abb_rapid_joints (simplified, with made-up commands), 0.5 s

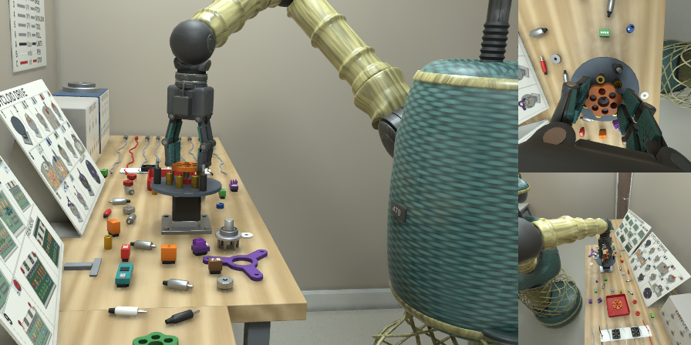R joints 149 41 42 123 -56 -68 -5, 583 -179 142, 1 0 -100, -89 46 -1, 56. Torso joints 451. Camera 668 894 375, -21 -95 -23, -98 20 5
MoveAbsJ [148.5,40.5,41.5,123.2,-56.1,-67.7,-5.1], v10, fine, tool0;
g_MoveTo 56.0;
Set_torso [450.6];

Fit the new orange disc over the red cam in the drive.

MoveAbsJ [147.8,40.4,41.1,123.7,-57.0,-66.6,-5.6], v30, fine, tool0;
g_MoveTo 48.3;
